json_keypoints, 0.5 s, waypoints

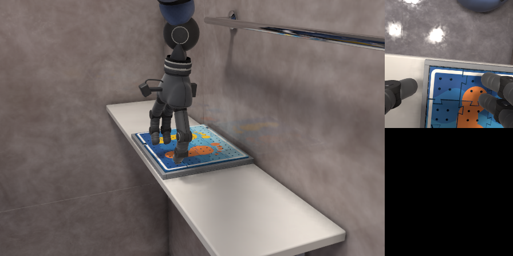R 663 -277 66, -10 8 -99, -4 100 8, 83, tips 0 -53 175, 15 52 177, -15 52 177. Base. Camera 393 -1073 403, 36 87 -33, 92 -38 0
{"arm": {"points": [674.5, -286.0, 185.5, 665.1, -327.7, 62.2, 660.9, -225.4, 70.7], "thumb": [0.0, -53.1, 174.6], "index": [15.2, 52.1, 177.3], "middle": [-15.2, 52.1, 177.0]}, "base": [0.0, 0.0, 0.000]}

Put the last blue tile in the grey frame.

{"arm": {"points": [643.5, -200.3, 267.5, 644.0, -283.4, 145.4, 636.7, -111.3, 149.9], "thumb": [0.0, -90.9, 177.0], "index": [15.2, 86.4, 178.8], "middle": [-15.2, 84.6, 178.9]}}
